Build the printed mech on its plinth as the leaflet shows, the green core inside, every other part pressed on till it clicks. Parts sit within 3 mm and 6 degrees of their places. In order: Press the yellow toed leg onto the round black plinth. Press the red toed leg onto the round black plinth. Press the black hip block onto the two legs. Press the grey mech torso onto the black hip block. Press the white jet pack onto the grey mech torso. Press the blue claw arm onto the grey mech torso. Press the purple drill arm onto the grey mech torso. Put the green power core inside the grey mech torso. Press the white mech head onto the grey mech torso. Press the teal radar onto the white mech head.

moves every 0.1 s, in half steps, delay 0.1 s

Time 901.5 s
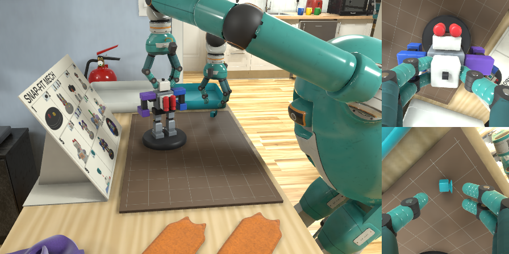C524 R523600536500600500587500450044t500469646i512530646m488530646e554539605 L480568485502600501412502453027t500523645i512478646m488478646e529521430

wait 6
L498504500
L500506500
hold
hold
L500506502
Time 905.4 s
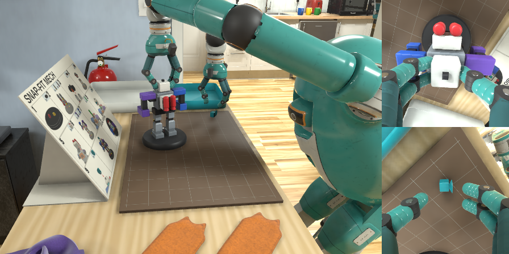C524 R523600536500600500587500450044t500469646i512530646m488530646e554539605 L480569485502600501412502453027t500523645i512478646m488478646e529521430

hold
L498504500
L498506500
hold
L500506500
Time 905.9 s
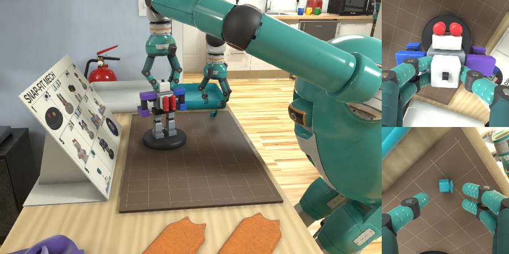C524 R523600536500600500587500450044t500469646i512530646m488530646e554539605 L480569485502600501412502453027t500523645i512478646m488478646e529521430

L500508500
hold
hold
L498508500500500500500
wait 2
L500504500
L500500500
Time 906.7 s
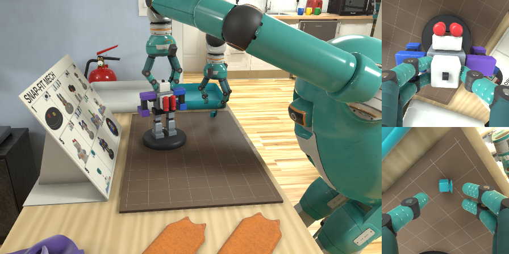C524 R523600536500600500587500450044t500469646i512530646m488530646e554539605 L480569485501600501412502453027t500523645i512478646m488478646e529521430

L498498500
L498496500
hold
hold
L500496500
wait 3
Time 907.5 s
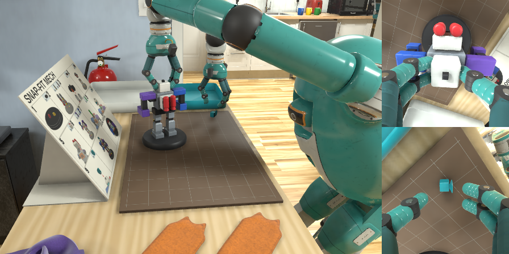C524 R523600536500600500587500450044t500469646i512530646m488530646e554539605 L480569485501600501412502453028t500523645i512478646m488478646e529521430

hold
L500498500t500484495i500513496m500513496
L500500500t500500499i500501500m500501500
Lt500501500i500499500m500499500
Lt500502500i500498500m500498500
Lt500503500i500497500m500497500
Lt500508500i500492500m500492500
Lt500508500i500491500m500491500
Li500493500m500494500
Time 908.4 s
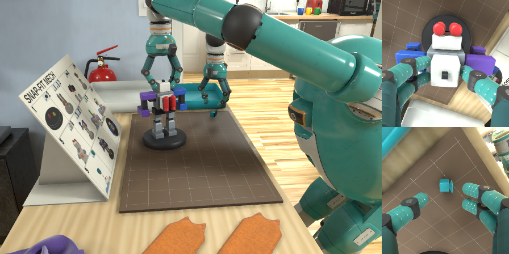C524 R523600536500600500587500450044t500469646i512530646m488530646e554539605 L480569485501600501412502453037t500528645i512473647m488473647e529521430

Li500497500
Rt500505500i500495500m500495500 L500498500
Rt500506499i500497500m500497500 L500490500
Rt500516496i500489498m500489498 L500482500
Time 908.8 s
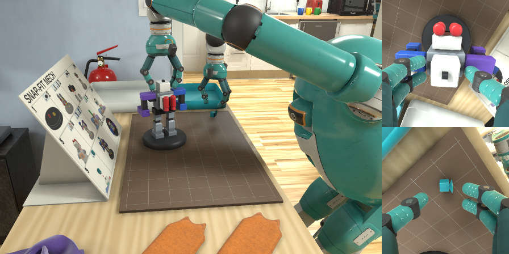C524 R523600536500600500587500450040t500471646i512528646m488528646e554539605 L480569485501600501412502453049t500534645i512467647m488468647e529521430

Rt500505499i500497500m500497500 L500474500
Rt500512497i500490498m500490498 L500468498
Rt500494502i500503501m500503501 L502464498
L504462497
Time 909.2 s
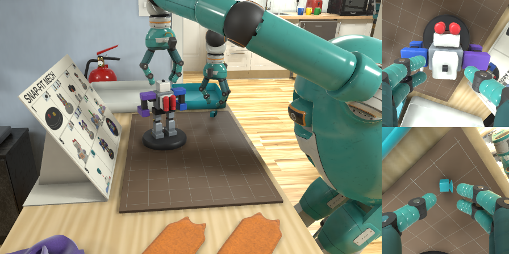C524 R523600536500600500587500450024t500480644i512522646m488522646e554539605 L480564485502600501412502453049t500534645i512467647m488468647e530519431

L507466491
L509470482
L515478469
L521486458
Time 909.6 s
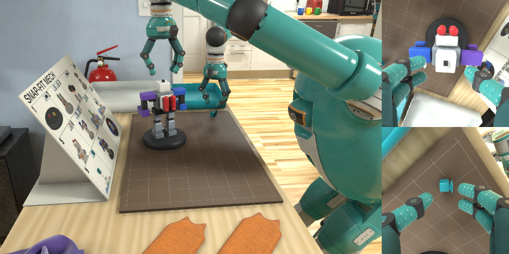C524 R523600536500600500587500450033t500475645i512525646m488525646e554539605 L482555482501600501411502453049t500534645i512467647m488468647e532515428

L524492449
L527494447
R500504500 L529496446
R500508500 L529494446e519486436
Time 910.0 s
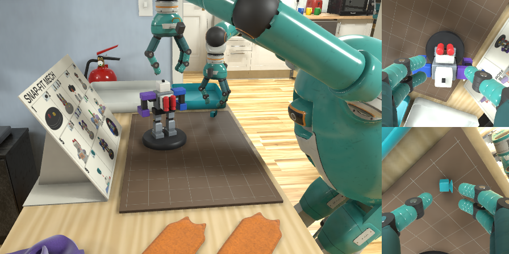C524 R523600536500600500587500450033t500474645i512525646m488525646e554539605 L486554473501600501412502453049t500534645i512467647m488467647e533513417

R500512500500500498500 L528496448
R500514500 L528496448
R498516498500502498500 L528496448
R500516498 L526494449
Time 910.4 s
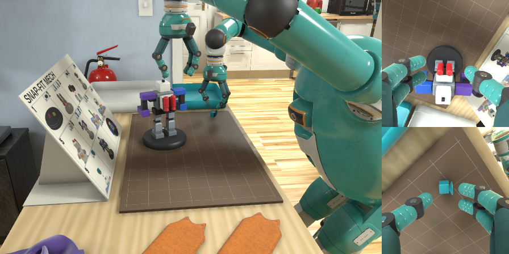C524 R523602536501600499587499450033t500474645i512525646m488525646e553540605 L493553461501600502412502453049t500534645i512467647m488467647e537511403

R500516500498500498500 L524494451
R502518500 L524496453
R502518500 L523496457
R502518500 L519496460
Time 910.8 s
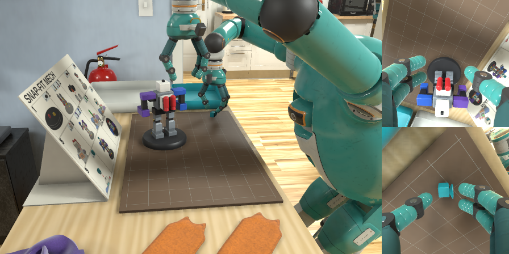C524 R523606536502600498586497449033t500474645i512525646m488525646e553541605 L498552451501600502412502453049t500534645i512467647m488467647e542511392

R500516500 L516494465
R500514500 L515494471
R500510500 L512496478
R500508500 L509498482
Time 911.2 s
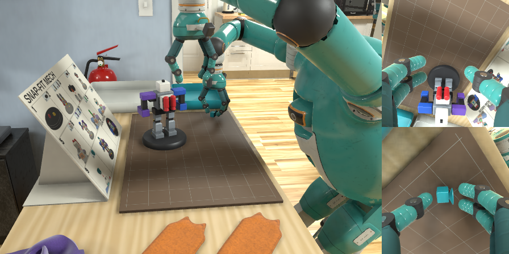C524 R523610536502600498586497449033t500474645i512525646m488525646e552543605 L502551443501600502412502453049t500534645i512467647m488467647e546511385

hold
hold
hold
Rt500505500i500495500m500495500
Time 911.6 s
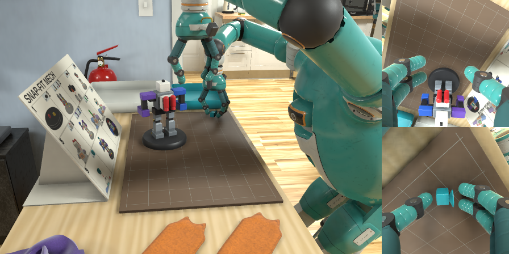C524 R523611536502600498586497449033t500474645i512525646m488525646e552543605 L503551441501600501412502453049t500534645i512467647m488467647e547511383

R498498500
Rt500505500
Rt500505500i500495500m500495500
Rt500505500i500495500m500495500
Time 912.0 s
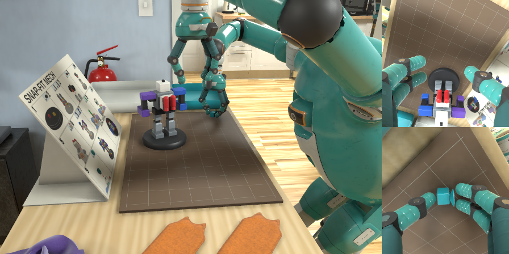C524 R523610536502600498586497449024t500479645i512521646m488521646e552543605 L503551441501600501412502453049t500534645i512467647m488467647e547511383

Rt500505500
Rt500499500i500495500m500495500
Rt500507497i500495498m500495498
Rt500515494i500489496m500489496
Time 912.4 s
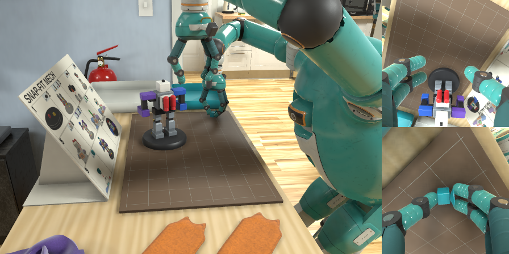C524 R523610536502600498586497449018t500482646i512517647m488517647e552543605 L503551441501600501412502453049t500534645i512467647m488467647e547511383

Rt500523490i500486494m500486494
Rt500521490m500486494
Rt500521490i500485494m500484494
Ri500484494
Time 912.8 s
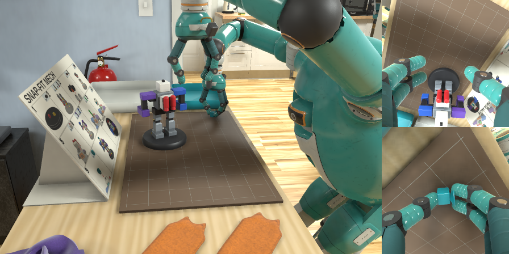C524 R523610536502600498586497449015t500484645i512516646m488516646e552543605 L503551441501600501412502453049t500534645i512467647m488467647e547511383

hold
hold
R500494502
R500486502
R500480500500496500500
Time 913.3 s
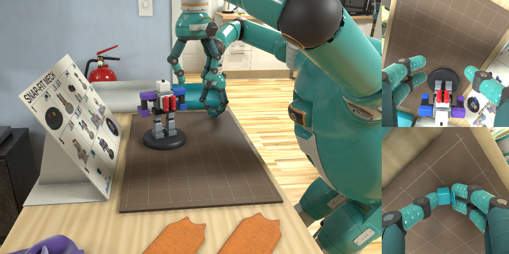C524 R523610536502600498586497449015t500484645i512516646m488516646e552543605 L503551441501600501412502453049t500534645i512467647m488467647e547511383

R500480500500490500500
R500478500500482500500
R500474498500476500500
R500472498500474500500
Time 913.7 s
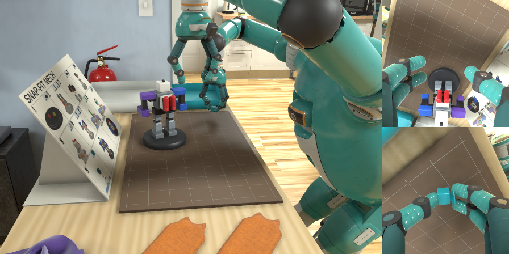C524 R523605536502600499591497458015t500484645i512516646m488516646e553542605 L503551441501600501412502453049t500534645i512467647m488467647e547511383

R497470496500474500500
R497470494502474500500
R494470489502472500500
R491468485500470500500
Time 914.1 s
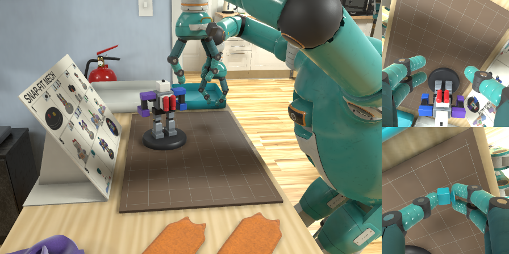C524 R522598535502600500597498477015t500484645i512516646m488516646e552540604 L503551441501600501412502453049t500534645i512467647m488467647e547511383

R489468484500468500500e485486484
R485468482500468500500
R484468478500470500500
R482466477500468500500
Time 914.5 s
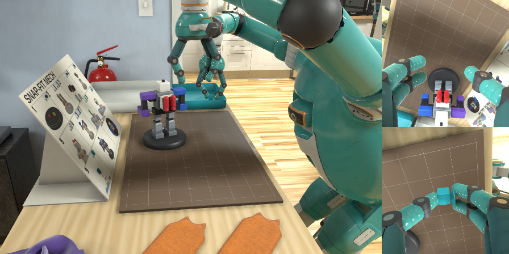C524 R520591531502600500600498501015t500484645i512516646m488516646e549538600 L503551441501600501412502453049t500534645i512467647m488467647e547512383

R479466475500466500500
R479466475500466500500
R479466475500466500500
R479464475500466500500
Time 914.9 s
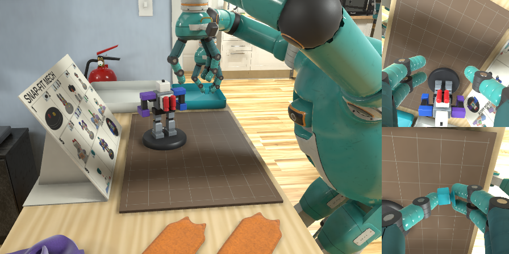C524 R515584526502600501597497526015t500484645i512516646m488516646e543536595 L503551441501600501412502453049t500534645i512467647m488467647e547511383

R477460474500466502500
R477460474500464502500
R477462476502464500500
R477462474502464500500e479482463
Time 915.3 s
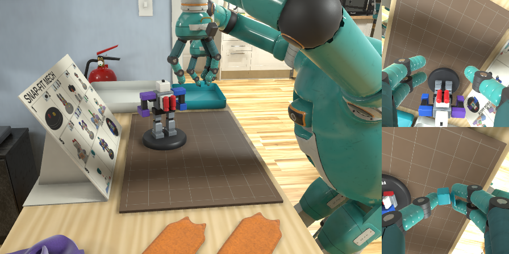C524 R511575521502600502586498550015t500484645i512516646m488516646e538534588 L503551441501600501412502453049t500534645i512467647m488467647e547511383

R477464472500466500500e486472464
R477462472500466500500e490466463
R479460473500464502500e492466465
R479460473500464502500e496464468
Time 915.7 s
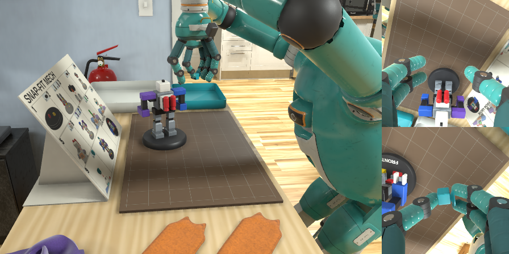C524 R505567515502600503570497571015t500484645i512516646m488516646e534529580 L503551441501600501412502453049t500534645i512467647m488467647e547512383

R479464473500464500500e498464468
R477470472500464500500e498468466
R474472470500466500500e497470462
R474478468500466502500e492476457
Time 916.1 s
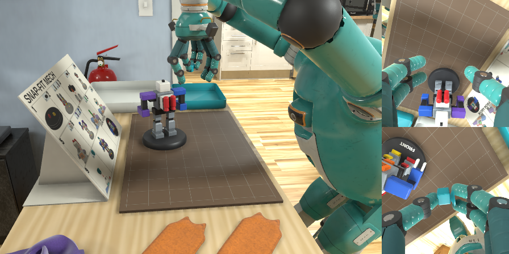C524 R501560509501600503548497588015t500484645i512516646m488516646e533521572 L503551441501600501412502453049t500534645i512467647m488467647e547511383

R474484466500466502500e488486455
R471490464500466500500e486494456
R469494465500466500500e490490455
R470496467500466502500e494486456
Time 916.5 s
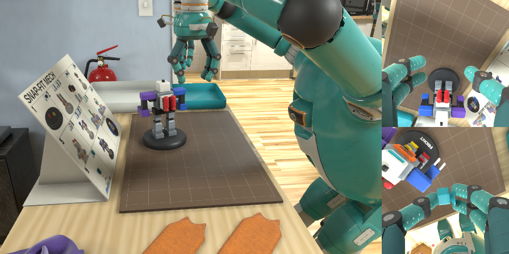C524 R495556501500600504524497597015t500484645i512516646m488516646e531518563 L503550441501600501412502453049t500534645i512467647m488467647e547511383

R472496468500468502500e493494459
R476496468500468500500e491500459
R476498470500468500500
R477498472500470500500
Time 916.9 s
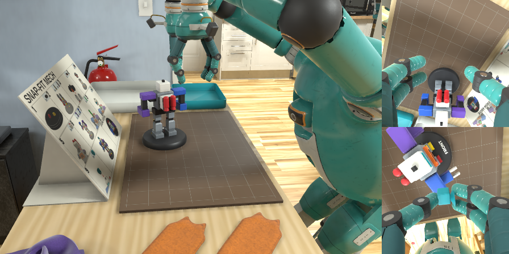C524 R489555494499600504500496600015t500484645i512516646m488516646e530517553 L503550441501600501412502453049t500534645i512467647m488467647e547511383

R479498473500472500500
R481498475500472502500
R482502479500472502500
R485504482500474500500
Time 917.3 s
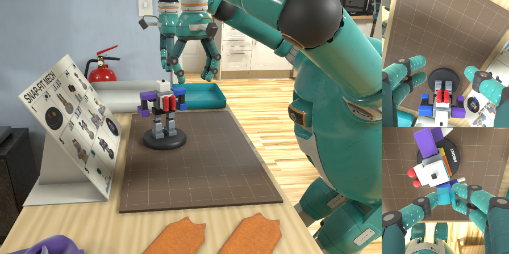C524 R484555489498600504478496598015t500484645i512516646m488516646e528518545 L503551441501600501412502453049t500534645i512467647m488467647e547511383

R487508486500474500500t500519491i500484493m500483493
R490510490500478500500
R493510493500482500500
R495510493500490502500
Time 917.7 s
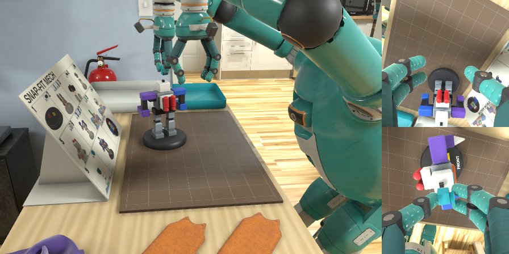C524 R482557486498600503461496592015t500484645i512516646m488516646e527519541 L503551441501600501412502453049t500534645i512467647m488467647e547511383

R497508494500496502500
R500506498
hold
hold
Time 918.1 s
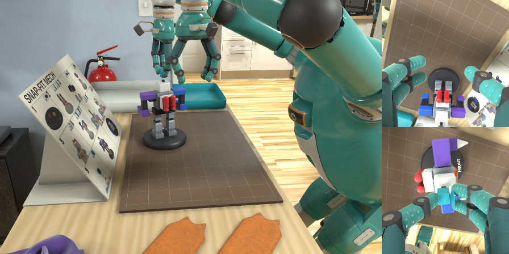C524 R481559485497600504458495591015t500484645i512516646m488516646e526520540 L503551441501600501412502453049t500534645i512467647m488467647e547511383

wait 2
R498502500502500498500
R498506500
R500508498502500498500
R500506498
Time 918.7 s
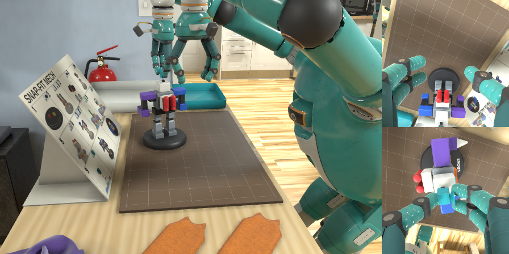C524 R481559485498600504458495591015t500484645i512516646m488516646e526521539 L503551441501600501412502453049t500534645i512467647m488467647e547511383

R500504500
R500504500
hold
R500502500
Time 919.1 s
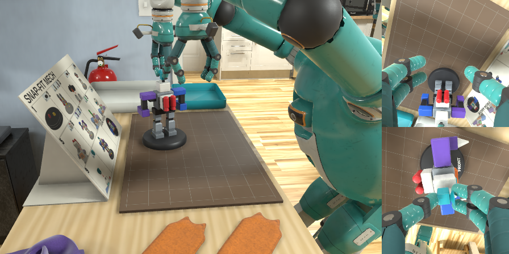C524 R481560485499600505458495591015t500484645i512516646m488516646e526521539 L503551441501600501412502453049t500534645i512467647m488467647e547511383

R500502500
hold
R500502500
R500504500
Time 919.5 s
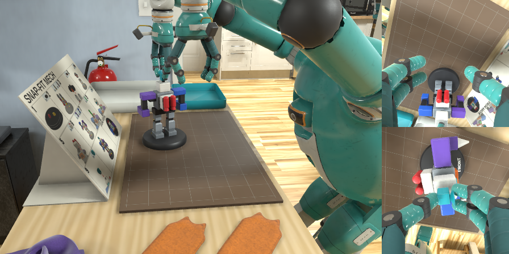C524 R481561485499600505458495591015t500484645i512516646m488516646e526521539 L503551441501600501412502453049t500534645i512467647m488467647e547511383

hold
R500502500
R500502500
hold
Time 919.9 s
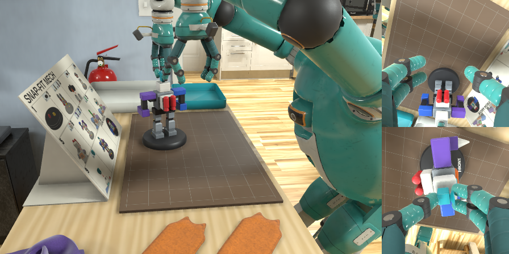C524 R481561485499600505458495591015t500484645i512516646m488516646e526522539 L503551441501600501412502453049t500534645i512467647m488467647e547511383

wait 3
R500502500
hold
R500504500
R500504500
